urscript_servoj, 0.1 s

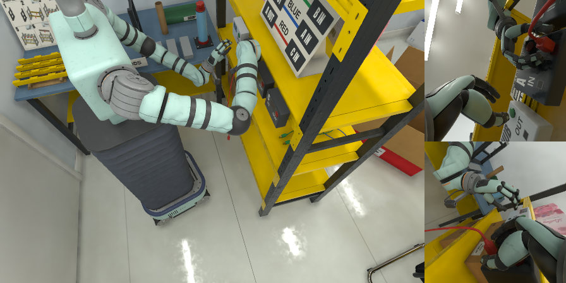R joints 55 40 -52 93 87 -63 -15, 520 -63 1072, 32 -2 -95, 17 99 3, 34, tips 13 16 104, 17 62 105, 3 63 106. L joints 32 15 -62 67 38 97 -95, 516 65 1093, 97 13 22, 18 26 -95, 30, tips 13 -18 104, 18 -61 105, 3 -61 105. Torso joints 408. Base. Camera 30 -728 1829, 21 46 -86, 87 -48 -5
servoj([0.9546, 0.7010, -0.9064, 1.6209, 1.5106, -1.1050, -0.2617]) # right
rq_move(147) # right
set_thumb([0.013, 0.016, 0.104]) # right
set_index([0.017, 0.062, 0.105]) # right
set_middle([0.003, 0.063, 0.106]) # right
servoj([0.5506, 0.2694, -1.0784, 1.1629, 0.6579, 1.6860, -1.6657]) # left
rq_move(161) # left
set_thumb([0.013, -0.018, 0.104]) # left
set_index([0.018, -0.061, 0.105]) # left
set_middle([0.003, -0.061, 0.105]) # left
set_torso([0.408])
set_base([0.000, 0.000, 0.0000])

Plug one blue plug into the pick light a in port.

servoj([0.9655, 0.7118, -0.9058, 1.6454, 1.5157, -1.1188, -0.2335]) # right
rq_move(144) # right
set_index([0.018, 0.063, 0.105]) # right
rq_move(160) # left
